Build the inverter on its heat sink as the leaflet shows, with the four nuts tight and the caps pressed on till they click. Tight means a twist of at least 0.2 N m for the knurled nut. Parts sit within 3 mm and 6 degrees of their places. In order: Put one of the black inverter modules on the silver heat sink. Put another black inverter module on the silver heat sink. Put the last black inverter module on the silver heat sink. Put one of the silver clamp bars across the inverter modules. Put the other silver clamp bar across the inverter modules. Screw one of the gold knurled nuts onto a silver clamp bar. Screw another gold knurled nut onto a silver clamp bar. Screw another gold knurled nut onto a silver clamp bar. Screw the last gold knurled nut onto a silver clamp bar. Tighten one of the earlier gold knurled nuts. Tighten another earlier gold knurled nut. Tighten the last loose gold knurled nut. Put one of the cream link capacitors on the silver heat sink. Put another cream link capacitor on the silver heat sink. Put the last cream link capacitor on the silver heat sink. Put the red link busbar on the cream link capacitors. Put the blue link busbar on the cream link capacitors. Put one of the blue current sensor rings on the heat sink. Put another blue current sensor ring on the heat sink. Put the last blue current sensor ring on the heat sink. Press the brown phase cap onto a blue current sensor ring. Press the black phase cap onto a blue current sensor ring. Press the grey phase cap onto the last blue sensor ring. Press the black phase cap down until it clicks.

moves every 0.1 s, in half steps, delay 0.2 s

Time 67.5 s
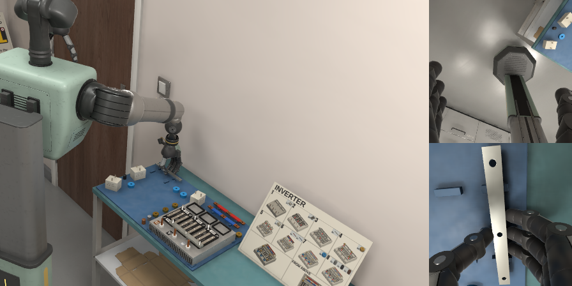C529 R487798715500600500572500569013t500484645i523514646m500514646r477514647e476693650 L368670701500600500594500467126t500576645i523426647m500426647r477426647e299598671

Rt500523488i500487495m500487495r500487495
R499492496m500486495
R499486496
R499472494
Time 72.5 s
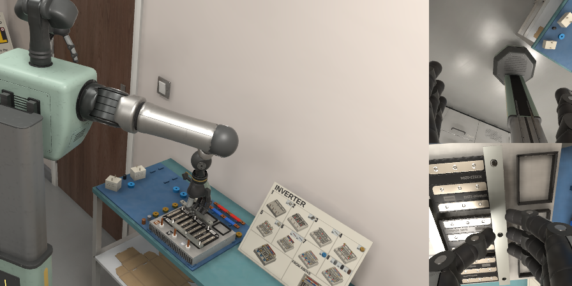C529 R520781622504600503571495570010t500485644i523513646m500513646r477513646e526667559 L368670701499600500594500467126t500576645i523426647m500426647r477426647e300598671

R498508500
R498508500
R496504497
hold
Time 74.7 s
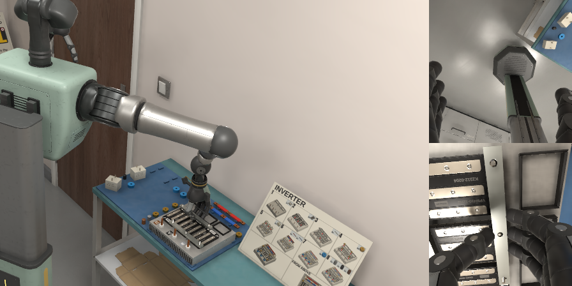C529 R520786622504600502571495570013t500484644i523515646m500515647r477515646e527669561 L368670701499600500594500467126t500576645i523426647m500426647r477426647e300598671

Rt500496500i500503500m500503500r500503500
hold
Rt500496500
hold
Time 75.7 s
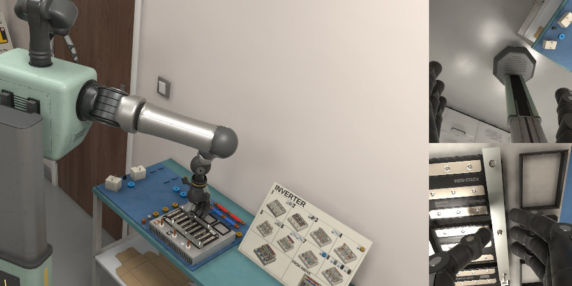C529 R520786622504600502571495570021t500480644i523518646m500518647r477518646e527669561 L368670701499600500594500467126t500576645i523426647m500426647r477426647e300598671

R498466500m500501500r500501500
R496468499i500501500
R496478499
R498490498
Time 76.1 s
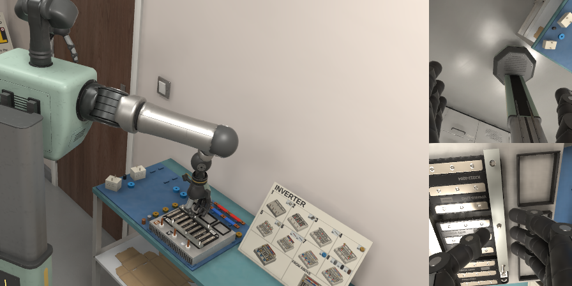C529 R520781622504600503571495570022t500479645i523518646m500519647r477518647e526667559 L368670701499600500594500467126t500576645i523426647m500426647r477426647e300598671

hold
R498498500
hold
Rt500497501i500505502m500503501r500505501
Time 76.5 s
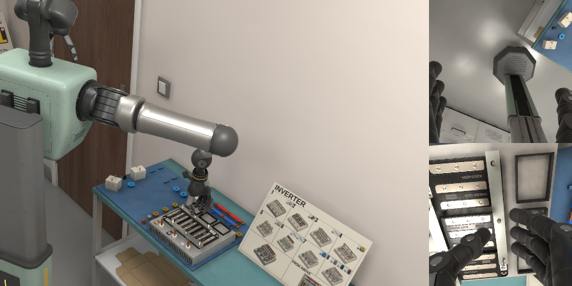C529 R520779622504600503571495570022t500479645i523519646m500519647r477519647e526666558 L368670701499600500594500467126t500576645i523426647m500426647r477426647e300598671

Rt500484504i500519504m500516504r500519504
Rt500467505i500547502m500535504r500547502
Rt500454500i500565490m500546500r500565490
Rt500458496i500556483m500539496r500557483
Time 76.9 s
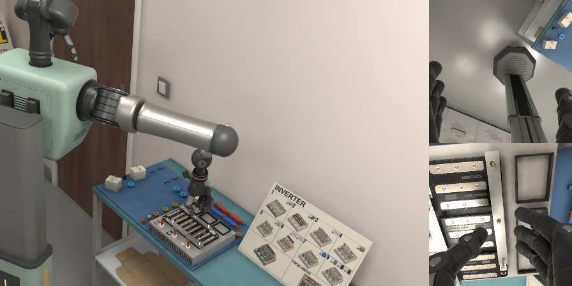C529 R520779622504600503571495570051t500466649i523539651m500535651r477539651e526666559 L368670701499600500594500467126t500576645i523426647m500426647r477426647e300598671

Ri500533485
Rt500486496r500515491
Rt500493498i500511491r500510492
Rt500497498r500508494
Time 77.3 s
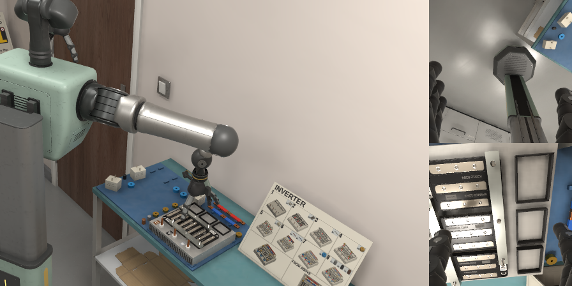C529 R520779622504600502571495570126t500427646i523595636m500573647r477595635e526666559 L368670701499600500594500467126t500576645i523426647m500426647r477426647e300598671

R496496501502496500500t500502499i500506495m500497499
R495490503502490500500t500507500m500494500
R490486510500474500500t500509500m500491500
R484484519500452500500t500510500m500490500
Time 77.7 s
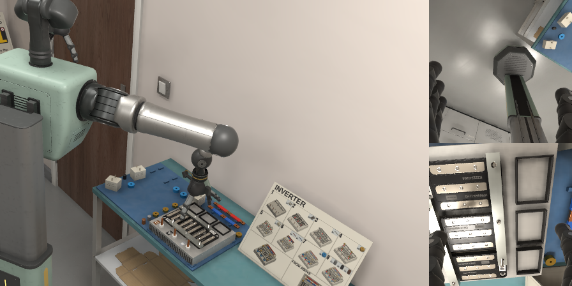C529 R520778622504600503569495572124t500428645i523603629m500570647r477603629e526666558 L368670701499600500594500467126t500576645i523426647m500426647r477426647e300598671

R478486528502432500500t500509499m500490499
R474490536502418498500t500508499m500490499
R472494539502408498500t500506500m500490500e505510534
R472494539502408500500t500506500m500489500e505508536
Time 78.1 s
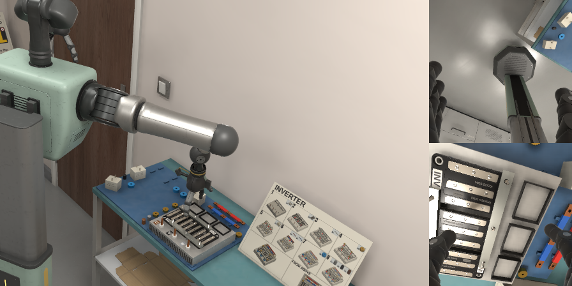C529 R516776628502600506527494596100t500439645i523603629m500557646r477603629e527667561 L368670701499600500594500467126t500576645i523426647m500426647r477426647e300598671

R471496541502406502500t500507500m500489500e505512538
R472498539502408502500t500508500m500488500e504512542
R472500539502408502500t500509499m500489500
R472502539502406502500t500509499m500488500
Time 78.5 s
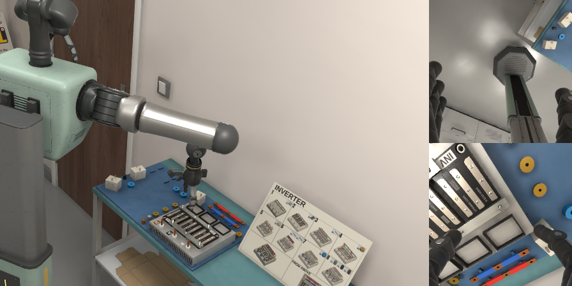C529 R510775638497600507457493590080t500446645i523603629m500544646r477603629e528669569 L368670701499600500594500467126t500576645i523426647m500426647r477426647e300598671

R472506539502406502500t500509500m500488500
R472506539502408502500t500509500m500488500
R472508539502408502500t500509500m500495500
R474510538502414502500t500509500m500495500e494512562
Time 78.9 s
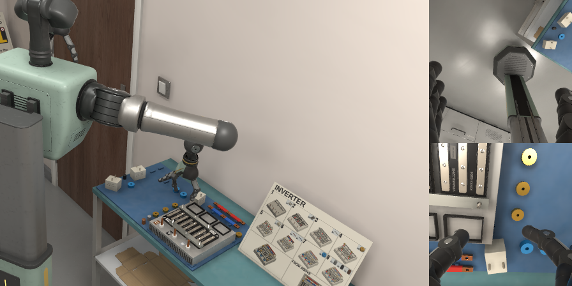C529 R504777646491600503409491540056t500456645i523603629m500530647r477603629e528673580 L368670701499600500594500467126t500576645i523426647m500426647r477426647e300598671

R478520530500428502500t500510500e492510562
R483532521500448500500t500511500
R487542512500470500500t500502500m500496499
R493548503500488500500t500509498i500498502m500483495r500497503
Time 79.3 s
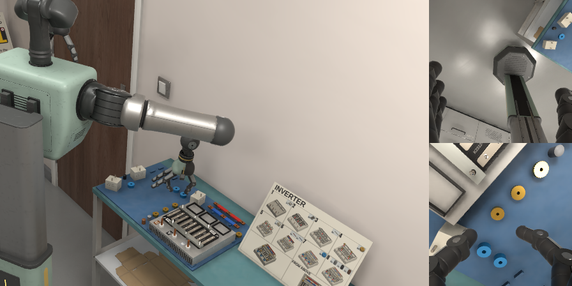C529 R499781653490599498401489487041t500466645i523603629m500525647r477603629e526676592 L368670701499600500594500467126t500576645i523426647m500426647r477426647e300598671

R498542498t500502500i500499500m500500501r500499500
R499530496t500505500m500504501
R498516498i500502498r500501499
Ri500502498r500502498
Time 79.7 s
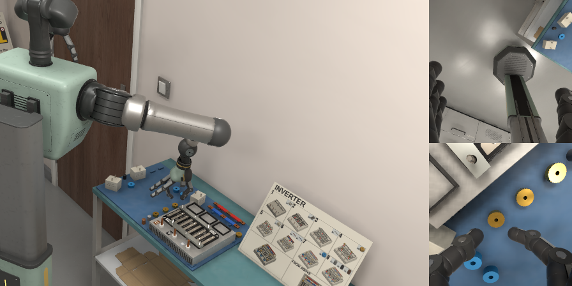C529 R498791654489599497402489482032t500471645i523599632m500521646r477600632e524680596 L368670701499600500594500467126t500576645i523426647m500426647r477426647e300598671

hold
R498498498t500501500i500504496r500504496
Ri500504496r500504496
hold
R498500500502498500500
R498506498502492500500
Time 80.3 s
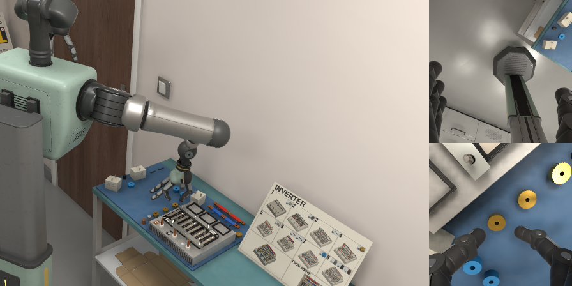C529 R499792654490599497402489482033t500473645i523599633m500524646r477599632e524681596 L368670701499600500594500467126t500576645i523426647m500426647r477426647e300598671

R499516496500486500500
R499524496500486500500i500504496
R499528496500490500500
R498522498500494498500
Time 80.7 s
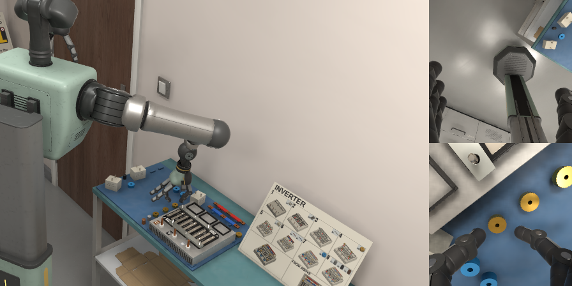C529 R499794654489599497404489475033t500474645i523598633m500524646r477599632e523682596 L368670701499600500594500467126t500576645i523426647m500426647r477426647e300598671

R498512500
Ri500504496
R498500498
Rt500501500m500499500
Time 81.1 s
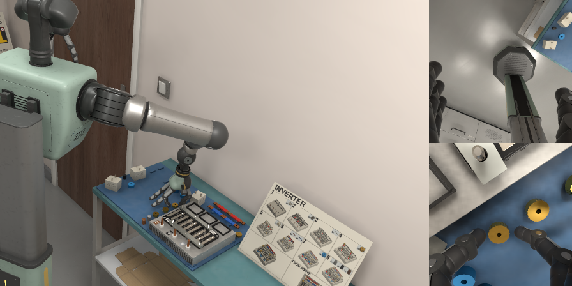C529 R499799654490599497405490471033t500474645i523598633m500524646r477599632e523684598 L368670701499600500594500467126t500576645i523426647m500426647r477426647e300598671

Rt500505500i500505496m500495500
Rt500508500m500492500
Rm500496500
Rm500495500
Rt500503499m500493498r500503497
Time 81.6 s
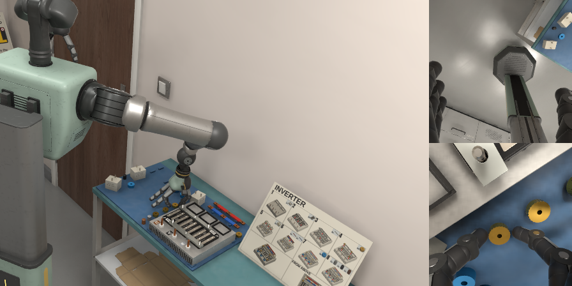C529 R499799654490599497405490471023t500478645i523601631m500519646r477599632e523684598 L368670701499600500594500467126t500576645i523426647m500426647r477426647e300598671

Rt500513495i500498501m500478491r500501499
Rt500522490i500495504m500467482r500498502
Rt500525488i500493506m500465479r500496503
Rt500526488i500494504m500465480r500495504
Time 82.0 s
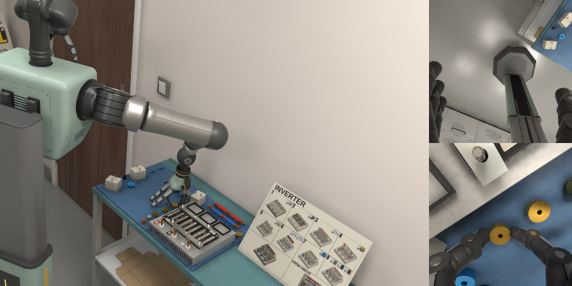C529 R499799654490599497405490471019t500480645i523599632m500516646r477597634e523684598 L368670701499600500594500467126t500576645i523426647m500426647r477426647e300598671

Rt500525488i500496503r500495504
R498494498i500497502r500495504
R498486498i500495503
R498474500i500497502
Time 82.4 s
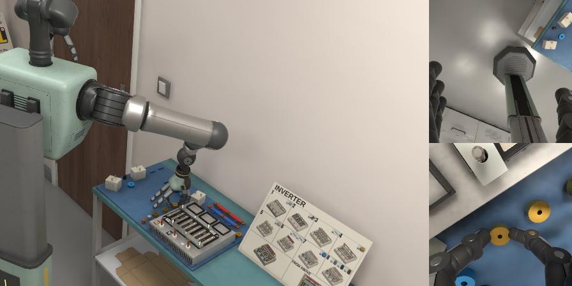C529 R499799653490599497405490471017t500481644i523592638m500516645r477592638e523684597 L368670701499600500594500467126t500576645i523426647m500426647r477426647e300598671

R498464500i500497502
R498462500i500497502
R498466500i500498501
R498480500
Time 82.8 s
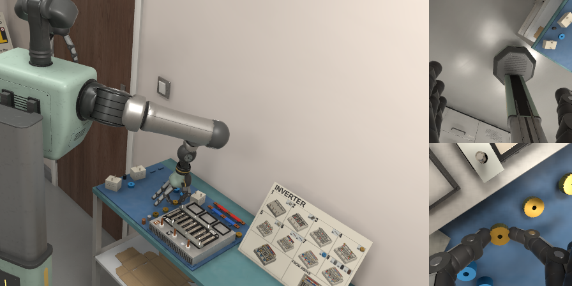C529 R499793653490599497405490471017t500481644i523587641m500516645r477588641e524681596 L368670701499600500594500467126t500576645i523426647m500426647r477426647e300598671

hold
Ri500498501
hold
R498496498
R498488498500498500500i500498501
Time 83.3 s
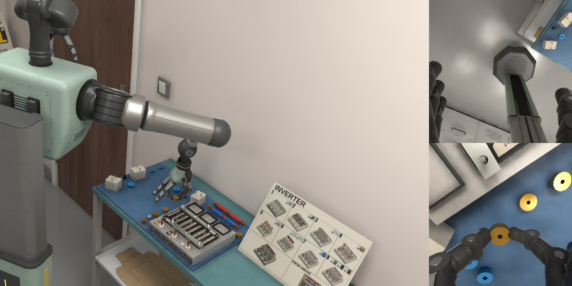C529 R499790654490599497405490471017t500481644i523584642m500516645r477588641e524680595 L368670701499600500594500467126t500576645i523426647m500426647r477426647e300598671

R499478496500494500500
R498470487500480500500
R498466477500462500500i500498501m500465481
R497470467500440500500e506478491
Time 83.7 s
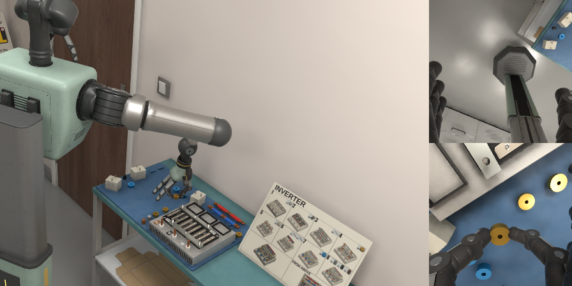C529 R499786652490599496407490465017t500481644i523583643m500516645r477588641e525678594 L368670701499600500594500467126t500576645i523426647m500426647r477426647e300598671

R496476458500424502500e506478491
R497480454500416502500e505484485
R498482451500412500500e506484481
R498482451500410500500
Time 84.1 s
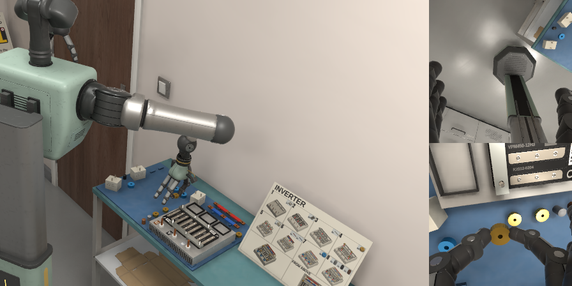C529 R499781644493599492439489422017t500481644i523582644m500516646r477588641e527674590 L368670701499600500594500467126t500576645i523426647m500426647r477426647e300598671

R496484450498410500500
R496486450498412500500
R495488452500412502500
R496490450500410502500
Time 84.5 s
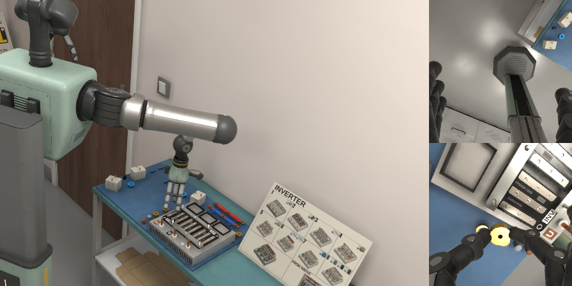C529 R499778633500599489502489401017t500481644i523581644m500516646r477588641e528671584 L368670701499600500594500467126t500576645i523426647m500426647r477426647e300598671

R496494448500410500500
R496494450500412500500
R498494451500410500500
R497496453500414502500
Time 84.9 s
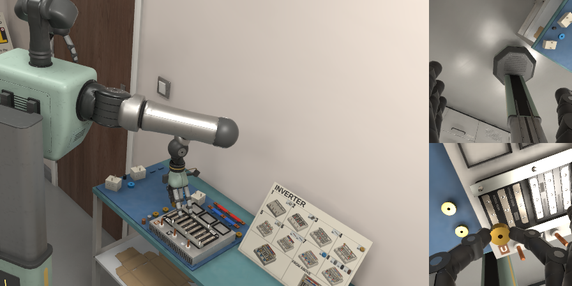C529 R498776623507599492565489424017t500481644i523581644m500516646r477588641e528669575 L368670701499600500594500467126t500576645i523426647m500426647r477426647e300598671

R497498453500418502500
R496502460500432500500
R497508473500452500500
R497510483500472500500
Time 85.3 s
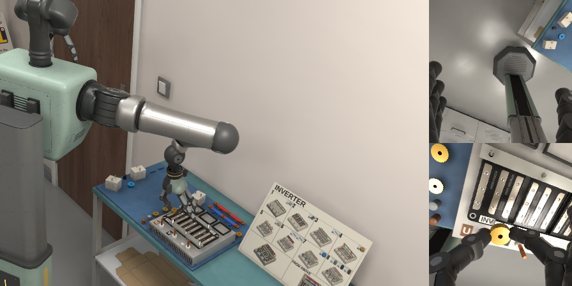C529 R499776613510599497596489474017t500481644i523581644m500516646r477588641e527667563 L368670701499600500594500467126t500576645i523426647m500426647r477426647e300598671

R499508494500488500500
R498504498500496500500
hold
hold
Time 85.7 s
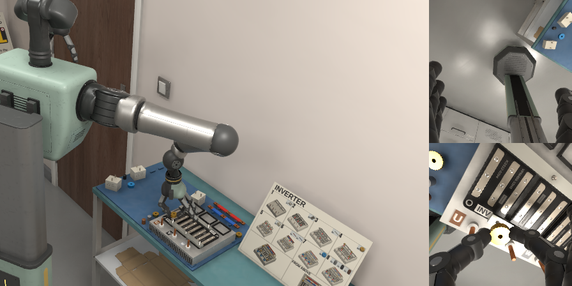C529 R499778611511599498599489488017t500481644i523581644m500516646r477588641e527667561 L368670701499600500594500467126t500576645i523426647m500426647r477426647e300598671

hold
R496500497
R496504497
R498508498
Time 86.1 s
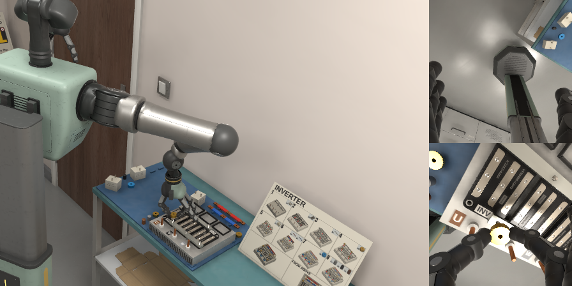C529 R498779611511599499599489488017t500481644i523581644m500516646r477588641e527667561 L368670701499600500594500467126t500576645i523426647m500426647r477426647e300598671

R498510498
R498510498
R498510498
hold
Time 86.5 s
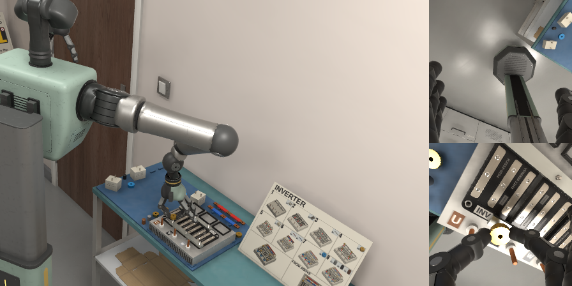C529 R499781611510599498599489488017t500481644i523581644m500516646r477588641e527668561 L368670701499600500594500467126t500576645i523426647m500426647r477426647e300598671

R496500499
hold
hold
R498504500
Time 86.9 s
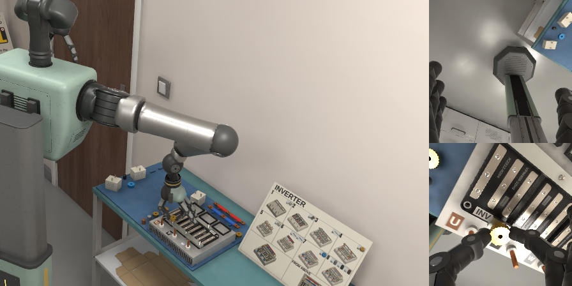C529 R498782611511599498599489488017t500481644i523581644m500516646r477588641e527668562 L368670701499600500594500467126t500576645i523426647m500426647r477426647e300598671

R498508500
R498506498
R498502500500506500500
R498500500500546500500e504498519
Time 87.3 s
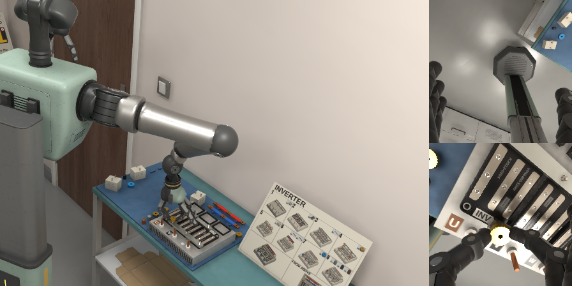C529 R499783611510599498599489488017t500482644i523581644m500516646r477588641e527669562 L368670701499600500594500467126t500576645i523426647m500426647r477426647e300598671

R498500500500590500500
R498500500500608498500
R498500500500614498500t500523489i500499500m500463479
R498500498500612498500
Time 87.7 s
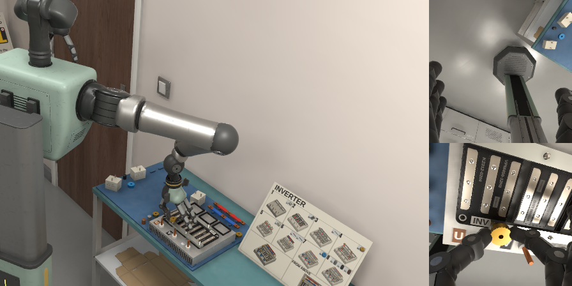C529 R499783611508599493577490437017t500482644i523581644m500517646r477588641e527669566 L368670701499600500594500467126t500576645i523426647m500426647r477426647e300598671

R498500498500614500500
R498500498500614500500i500497501
R498500498498612500500
R496500497498614500500
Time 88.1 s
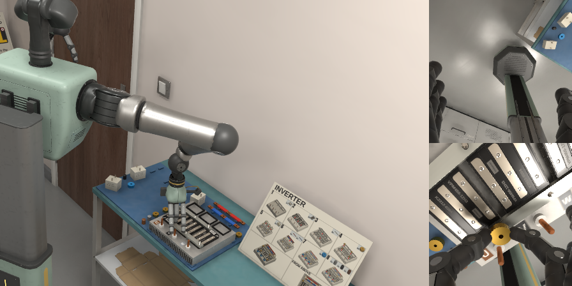C529 R499784611500599490503490401017t500482644i523580644m500517646r477588641e527669565 L368670701499600500594500467126t500576645i523426647m500426647r477426647e300598671

R496500497500610498500
R496500497500610498500
R495500497500614500500
R495500497500612500500
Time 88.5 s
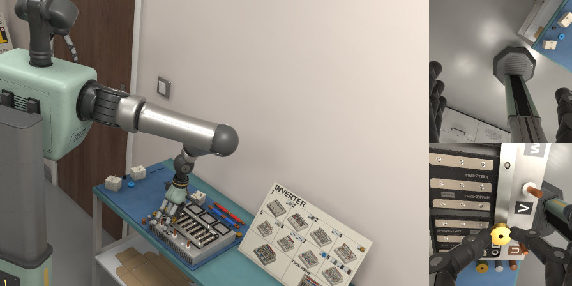C529 R499784611493599493426490434017t500482644i523578645m500517646r477588641e527668561 L368670701499600500594500467126t500576645i523426647m500426647r477426647e300598671

R495500497500612500500
R495500497500614500500
R492500498500614500500
R492500498500614498500
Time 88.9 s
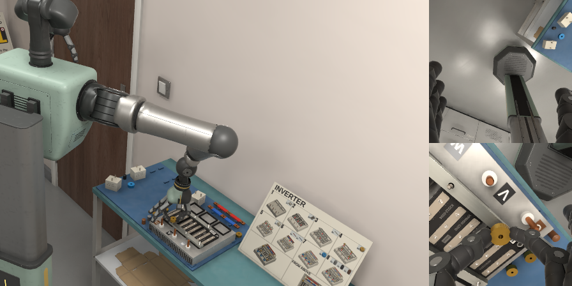C529 R499784610490599501401489512017t500482644i523578645m500516646r477588641e525665555 L368670701499600500594500467126t500576645i523426647m500426647r477426647e300598671

R492500498500610498500
R494500499502612500500
R494500501502612500500
R494500501500612500500
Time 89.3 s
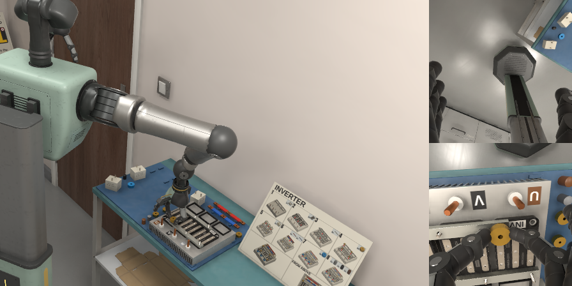C529 R499784610494599509445490583017t500481644i523578645m500516646r477588641e524663551 L368670701499600500594500467126t500576645i523426647m500426647r477426647e300598671

R494500501500612498500
R494500501500614498500
R494498501500612500500
R496498501500608500500
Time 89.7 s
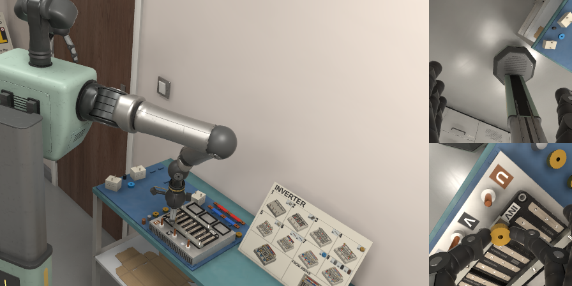C529 R498784611503599510527490596017t500481644i523578645m500516646r477588641e525664552 L368670701499600500594500467126t500576645i523426647m500426647r477426647e300598671

R496500501500602498500
R496500501500566498500
R496498501500524498500
hold
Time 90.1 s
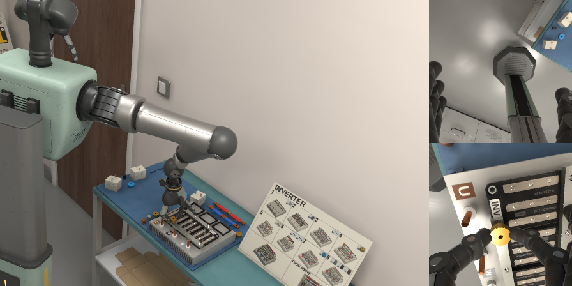C529 R498784611508599506582490556017t500481644i523578645m500516646r477588641e526667556 L368670701499600500594500467126t500576645i523426647m500426647r477426647e300598671

R496500499500500500500
Rt500519492m500470484r500501499
Rt500507498m500487496
R496500499500494500500t500499500m500500501r500501500
R496500499500458500500m500501500r500502499
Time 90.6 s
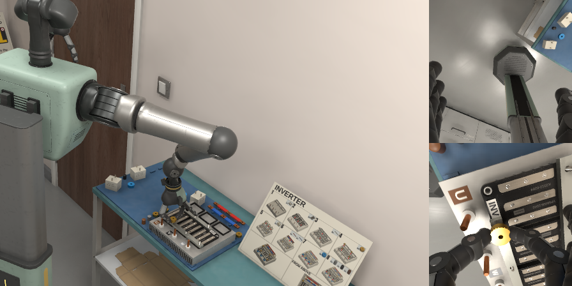C529 R498784611509599505584490554017t500481644i523578645m500516646r477586642e526667556 L368670701499600500594500467126t500576645i523426647m500426647r477426647e300598671

R498500498502416500500t500499500
R500498498502396500500t500499500m500500499
R501498496500394500500t500498500m500501499
R500498498500394502500
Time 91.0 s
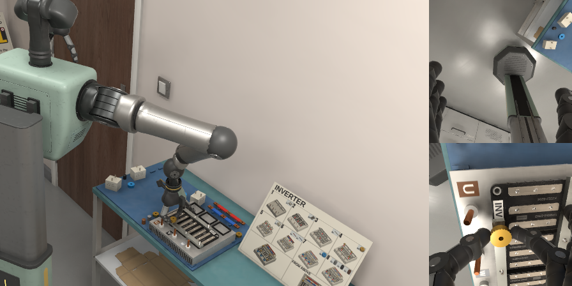C529 R498784611506599509554489583022t500479644i523578645m500519647r477588641e525665552 L368670701499600500594500467126t500576645i523426647m500426647r477426647e300598671

R500498500500394502500
R498498500500394500500
R498498500500394500500
R498498500500392500500
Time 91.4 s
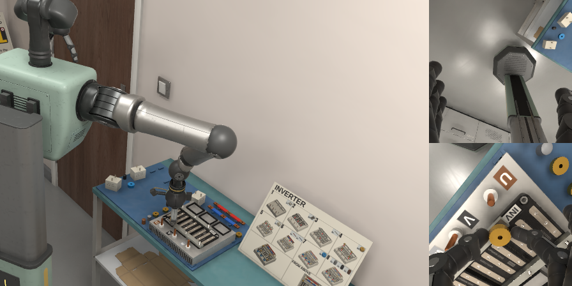C529 R498784611497599510477490597024t500478644i523578645m500520646r477588641e524663551 L368670701499600500594500467126t500576645i523426647m500426647r477426647e300598671

R498498500500394500500
R498498500500394502500t500501499
R498498500500394502500
R498500500500394500500
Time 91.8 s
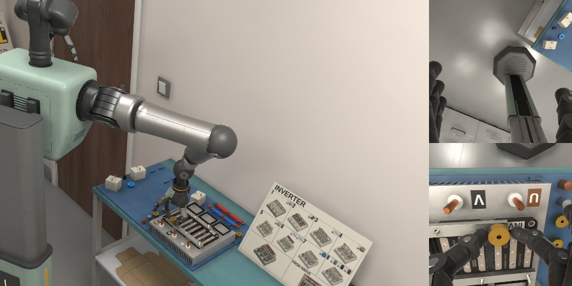C529 R498784611491599505414490549025t500477644i523578645m500520646r477588641e525665553 L368670701499600500594500467126t500576645i523426647m500426647r477426647e300598671

R496500499500394500500
R496498499500396500500t500502500
R498498500500396500500
R498498500500396500500e504514529
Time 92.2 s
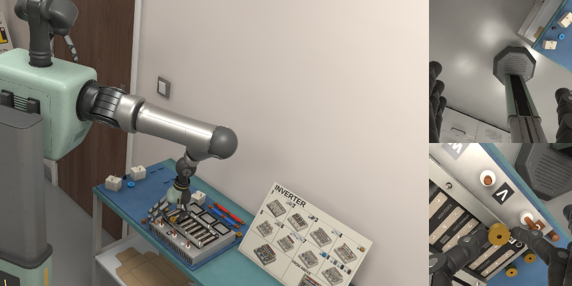C529 R498784610490599497405489471025t500477643i523578645m500520646r477588641e526668558 L368670701499600500594500467126t500576645i523426647m500426647r477426647e300598671

R496498499500394500500
R496498499500396500500
R495498497500394502500
R496498499500394500500t500499500
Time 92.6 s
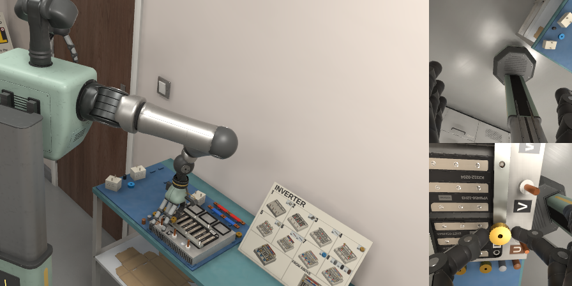C529 R498784611495599491455490412024t500479644i523578645m500520646r477588641e527670562 L368670701499600500594500467126t500576645i523426647m500426647r477426647e300598671

R496498499500394500500t500499500
R496498497500394500500
R498498498500392500500i500506497m500501500r500503498e501498506
R498498498500394500500t500501500
